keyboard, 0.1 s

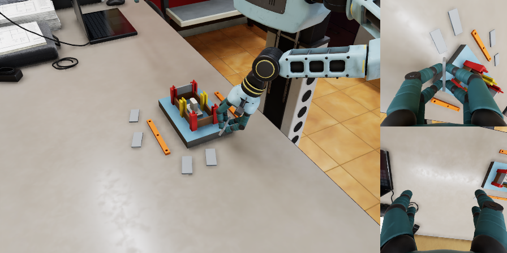R -210 367 1137, 0 100 0, 58 0 -82, 112, tips 19 -66 131, 19 66 131, -19 66 131, -19 -66 131. L 95 590 683, -39 92 8, -84 -39 37, 1, tips 19 9 130, 19 -8 131, -19 -7 131, -19 10 130. Camera 680, -1 66 75, 100 2 0

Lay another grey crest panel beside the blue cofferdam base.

L> d5 f8 s4 i1 q4 j1 x1
